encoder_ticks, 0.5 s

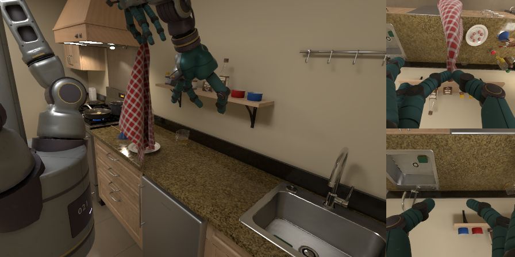R joints -12 15 25 114 -28 33 -83, 608 143 525, 38 39 -84, -71 70 1, 81, tips 0 -56 232, 37 161 209, 0 53 235, -37 164 206. L joints 43 -38 12 103 -13 83 -80, 266 506 774, 24 25 -94, -73 68 -1, 0, tips 0 18 231, 37 -125 232, 0 -8 234, -37 -124 232. Torso joints 283. Camera 541 -620 669, 2 95 -31, 100 0 7
1917,2224,2336,3346,1725,2427,1102,81,0,-56,232,37,161,209,0,53,235,-37,164,206,2539,1618,2180,3216,1898,2992,1142,0,0,18,231,37,-125,232,0,-8,234,-37,-124,232,283

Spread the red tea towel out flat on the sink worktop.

1882,2216,2316,3391,1674,2353,1174,80,0,-56,232,37,165,206,0,52,235,-37,164,207,2590,1728,2283,3125,1893,2960,1257,0,0,10,227,37,-125,231,0,7,227,-37,-125,231,284
